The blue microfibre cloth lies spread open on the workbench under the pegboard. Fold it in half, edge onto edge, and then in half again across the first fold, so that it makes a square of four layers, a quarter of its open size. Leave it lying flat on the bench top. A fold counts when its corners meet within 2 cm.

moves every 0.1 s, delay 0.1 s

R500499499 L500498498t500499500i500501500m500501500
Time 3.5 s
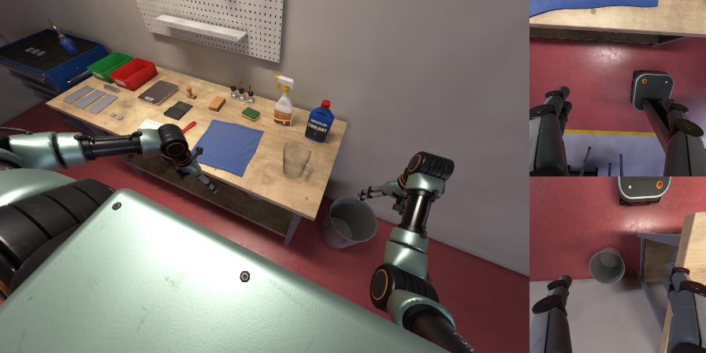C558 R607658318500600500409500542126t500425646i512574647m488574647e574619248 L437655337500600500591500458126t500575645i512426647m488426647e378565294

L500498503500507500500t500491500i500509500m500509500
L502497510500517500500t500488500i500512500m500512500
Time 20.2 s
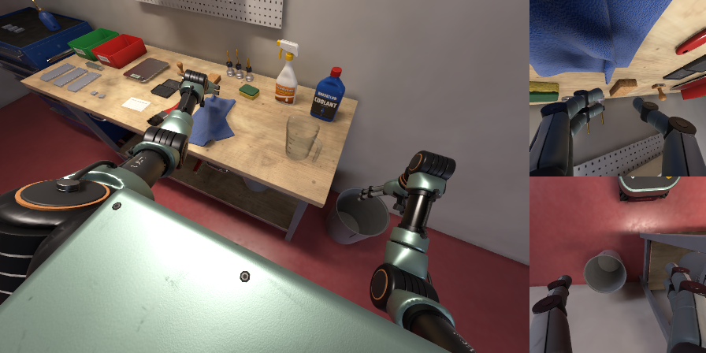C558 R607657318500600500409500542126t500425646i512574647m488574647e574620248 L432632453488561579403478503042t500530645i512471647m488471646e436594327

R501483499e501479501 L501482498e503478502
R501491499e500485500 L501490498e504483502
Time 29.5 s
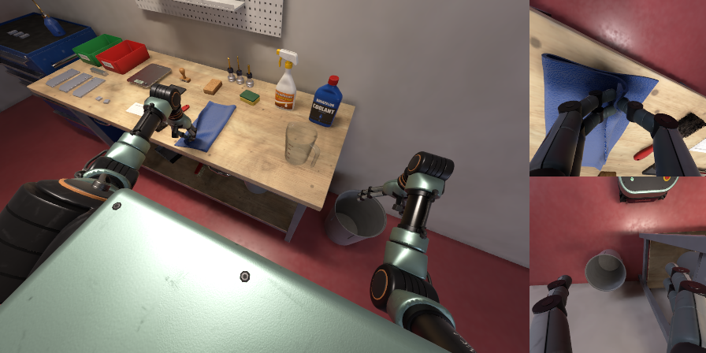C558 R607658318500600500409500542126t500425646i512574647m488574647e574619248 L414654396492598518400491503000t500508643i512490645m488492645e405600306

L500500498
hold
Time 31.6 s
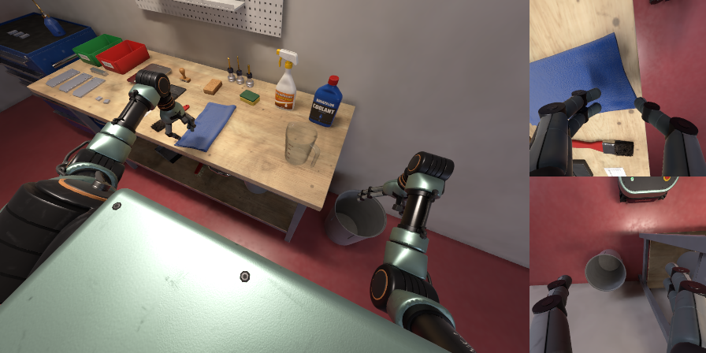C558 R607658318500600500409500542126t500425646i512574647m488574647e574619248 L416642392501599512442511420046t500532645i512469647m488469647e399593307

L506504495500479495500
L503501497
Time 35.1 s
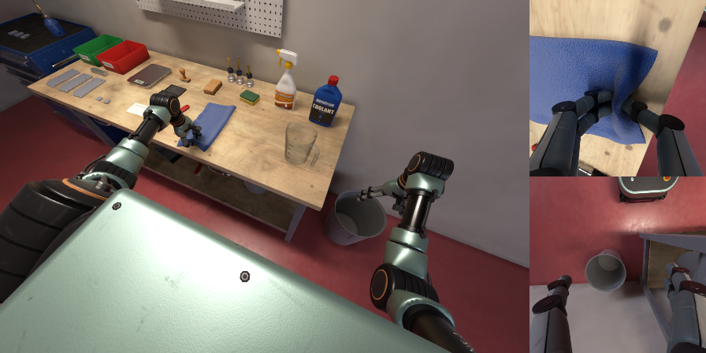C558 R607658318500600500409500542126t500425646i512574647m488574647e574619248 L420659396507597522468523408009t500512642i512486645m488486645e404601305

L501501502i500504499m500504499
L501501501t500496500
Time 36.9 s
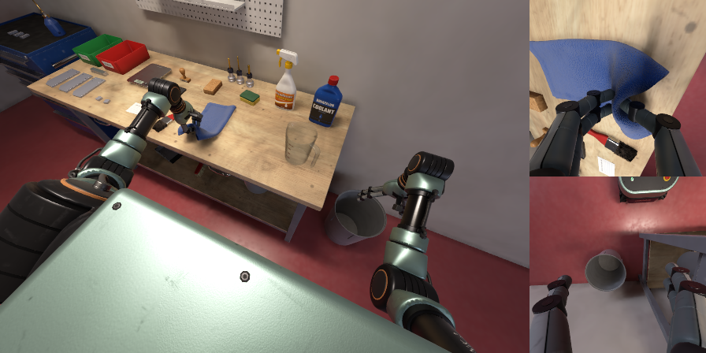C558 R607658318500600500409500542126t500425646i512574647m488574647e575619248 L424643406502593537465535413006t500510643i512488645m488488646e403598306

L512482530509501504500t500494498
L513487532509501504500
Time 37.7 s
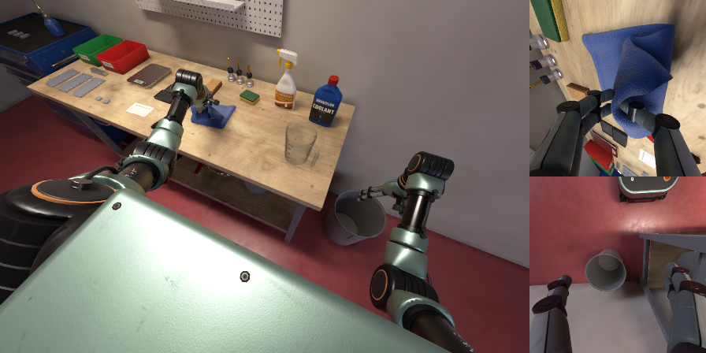C558 R607658318500600500409500542126t500425646i512574647m488574647e574619248 L434641435493581559457551425005t500510643i512488646m488488646e428600320

L505521511
L502518504t500494498
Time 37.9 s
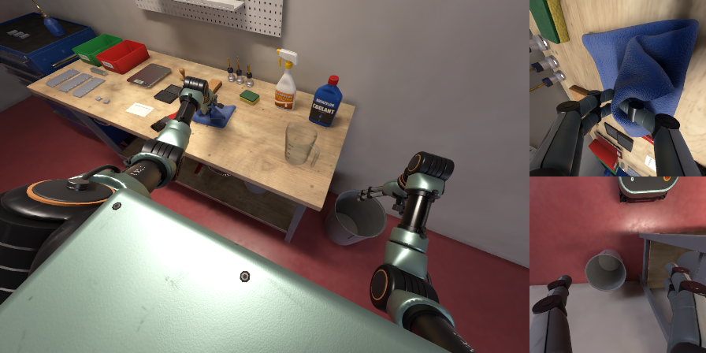C558 R607658318500600500409500542126t500425646i512574647m488574647e574619247 L435646439492577563456554428005t500510643i512488646m488488647e433599322

L501516501
L500513499
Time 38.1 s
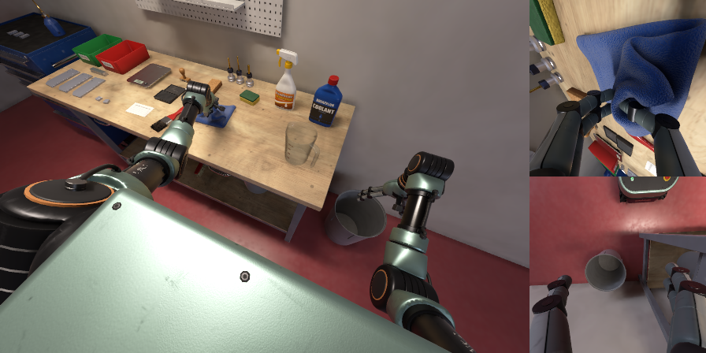C558 R607658318500600500409500542126t500425646i512574647m488574647e574619247 L436650440492577563456554428005t500510643i512488646m488488647e435599323

hold
hold
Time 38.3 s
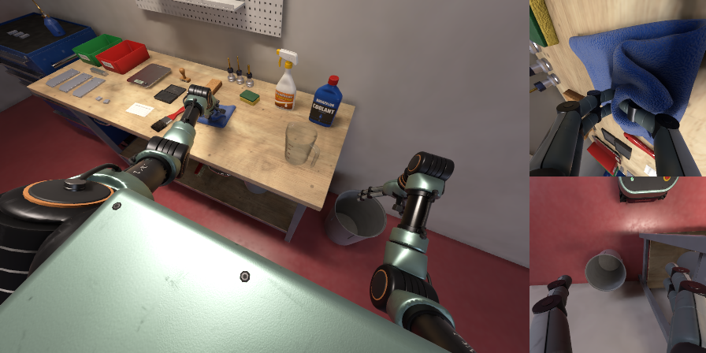C558 R607658318500600500409500542126t500425646i512574647m488574647e574619247 L436653440492577563456554428005t500509643i512488646m488488647e436598324

L501498498
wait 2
L502495501503501500500t500497499i500505498m500505498
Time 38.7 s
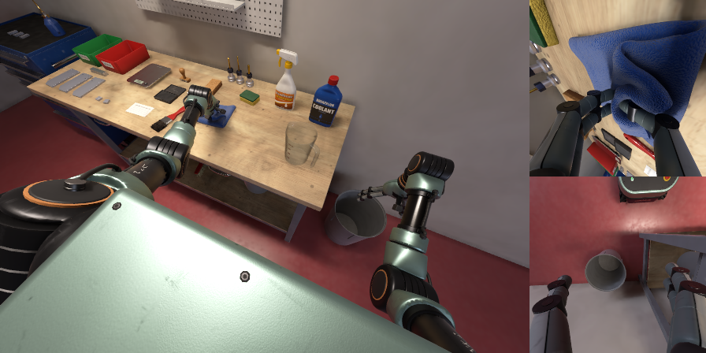C558 R607658318500600500409500542126t500425646i512574647m488574647e574619248 L436653440492577563456554428005t500509643i512488646m488488647e436598324

L506490505506503499500t500501500i500502499m500502499
L507487507508503497500t500512502i500491500m500491500
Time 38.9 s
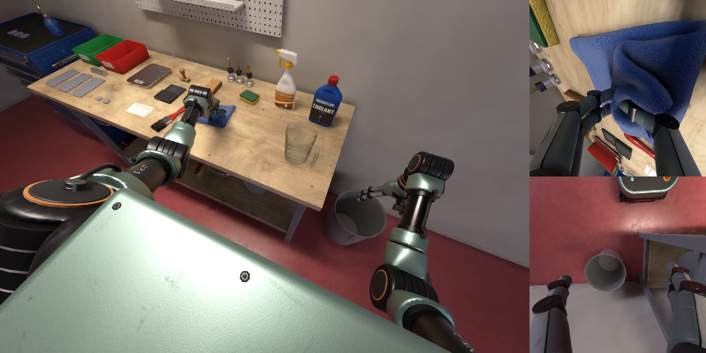C558 R607658318500600500409500542126t500425646i512574647m488574647e574619247 L436652441492576564455555430005t500510643i512488646m488488647e436599323

L506487506508503497500t500523502i500481501m500481500
L504491503506502498500t500531501i500473500m500474500
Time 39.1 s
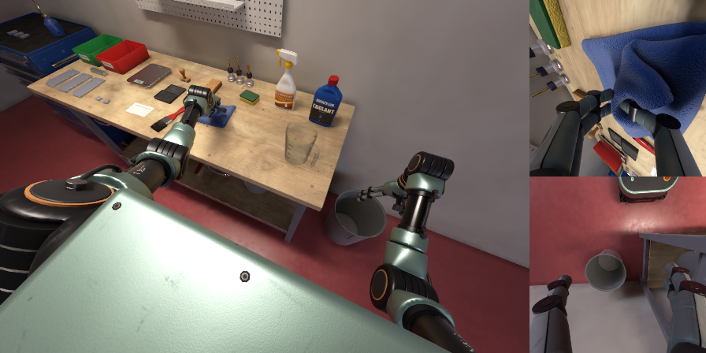C558 R607658318500600500409500542126t500425646i512574647m488574647e574619247 L438649443496571570455561435015t500516645i512484646m488484647e435600322

L502495500t500521500i500481500m500481500
Lt500509500i500490500
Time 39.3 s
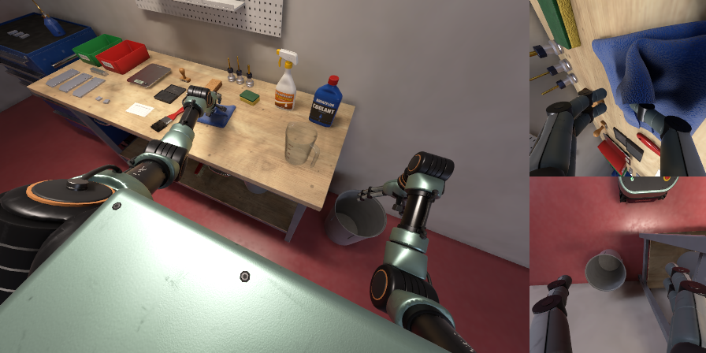C558 R607658318500600500409500542126t500425646i512574647m488574647e574619248 L439648444498569572455564438050t500535646i512468647m488468647e435600322

Lm500497500
Lt500498500
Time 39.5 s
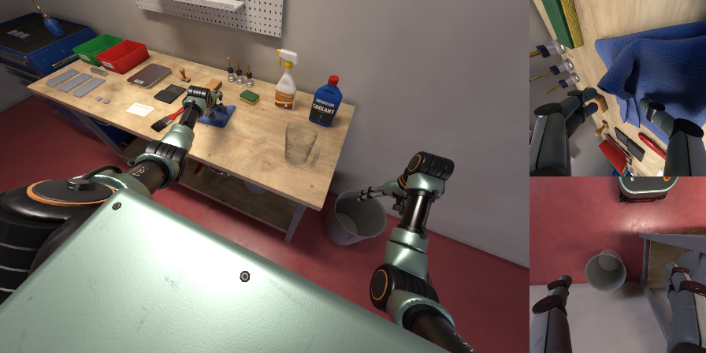C558 R607658318500600500409500542126t500425646i512574647m488574647e574619248 L439647444498569573455564438060t500540645i512463647m488463647e435600322

Lt500499500
hold
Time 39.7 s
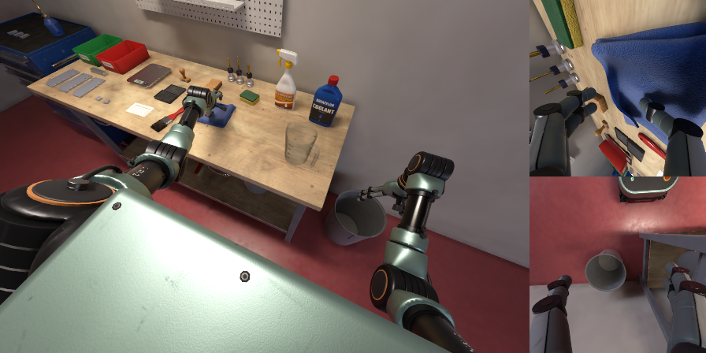C558 R607658318500600500409500542126t500425646i512574647m488574647e574619248 L439647444498569573455564438060t500539646i512462647m488463647e435600322

hold
hold
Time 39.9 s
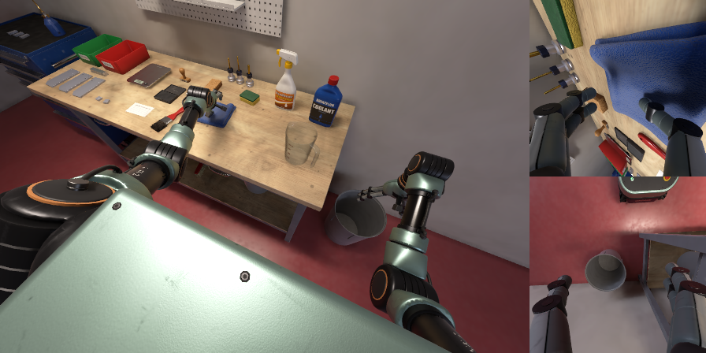C558 R607658318500600500409500542126t500425646i512574647m488574647e574619248 L439648444498569573455564438059t500539646i512462647m488463647e435600322

hold
L496478493497499500500t500502500i500498500m500497500
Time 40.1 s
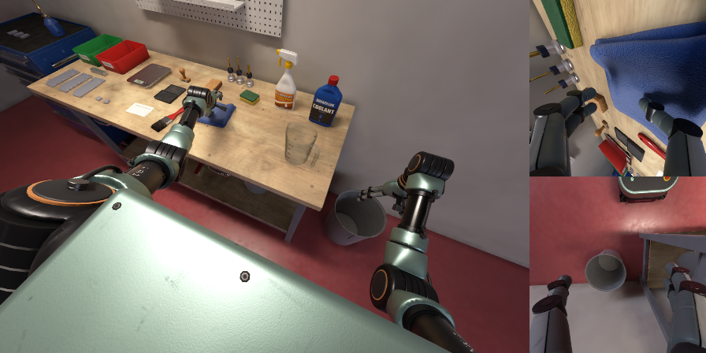C558 R607658318500600500409500542126t500425646i512574647m488574647e574619248 L439648444498569572455564438059t500539646i512462647m488463647e435600322

L490459487494498500500t500511500i500489500m500489500
L481455480492498500500t500519500i500481500m500481500
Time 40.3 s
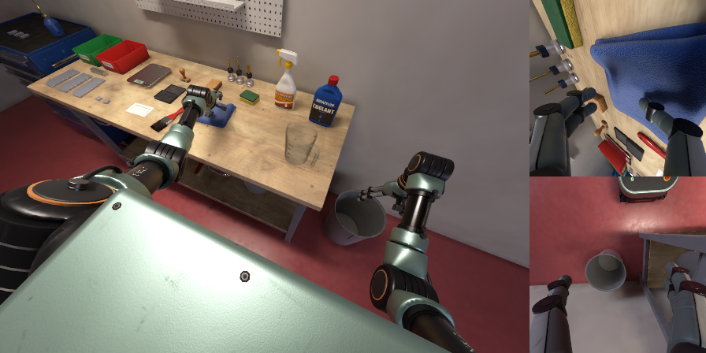C558 R607658318500600500409500542126t500425646i512574647m488574647e574619247 L438645443497570571455563436060t500539646i512462647m488462647e433600321

L475462474492498499500t500525500i500475500m500475500
L470471470492498499500t500527499i500473499m500473499
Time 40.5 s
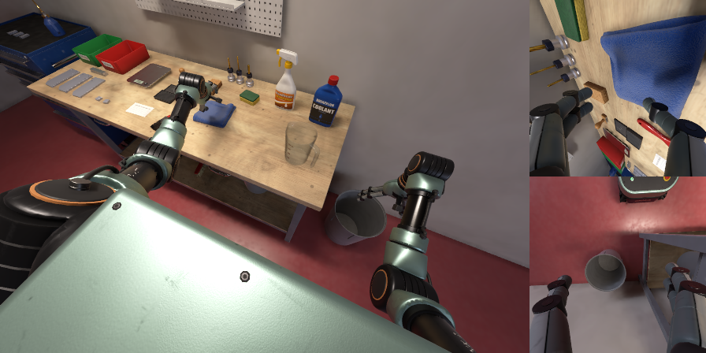C558 R607658318500600500409500542126t500425646i512574647m488574647e574619247 L433633438496575566456558431086t500552646i512449647m488449647e424599320

L467479468492498499500t500516500i500482499m500482499
L466486466492498500500t500509500i500490499m500490499
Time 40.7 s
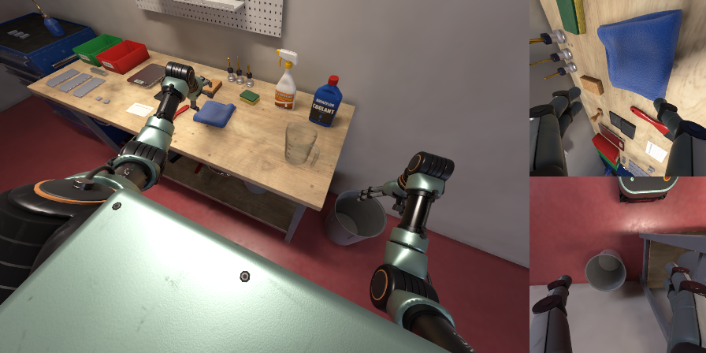C558 R607658318500600500409500542126t500425646i512574647m488574647e574619248 L428629433496578563458555428112t500565646i512436648m488436647e420598318

L468490467493498500500
L480495479t500502499
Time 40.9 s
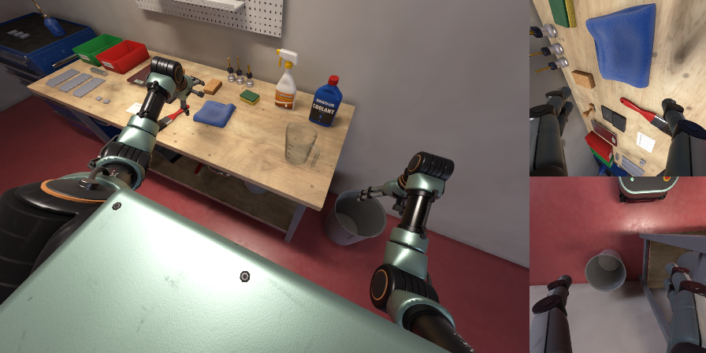C558 R607658318500600500409500542126t500425646i512574647m488574647e574619248 L421626425495581558459551425126t500573646i512427647m488427646e411596315

L493497491498500500500
hold
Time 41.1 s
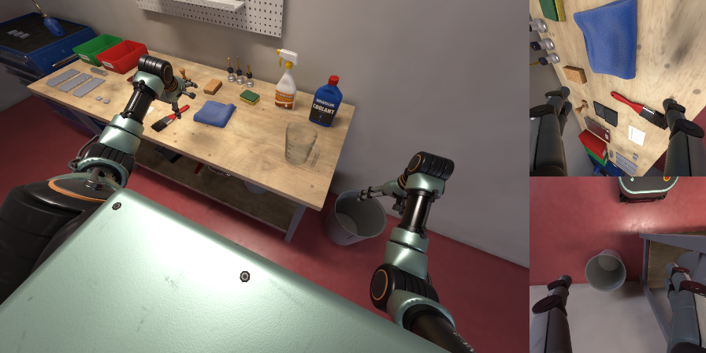C558 R607658318500600500409500542126t500425646i512574647m488574647e575619248 L416625421495583555460549423126t500574646i512426646m488426646e404593312

Lt500501500
hold
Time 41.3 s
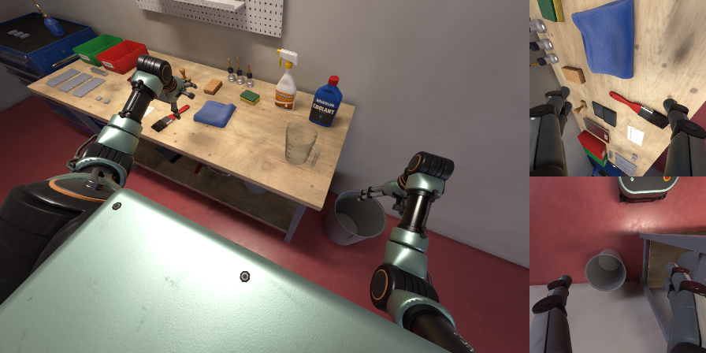C558 R607658318500600500409500542126t500425646i512574647m488574647e575619248 L416625420495584554460548422126t500574645i512426646m488426646e404593312

hold
L499498498
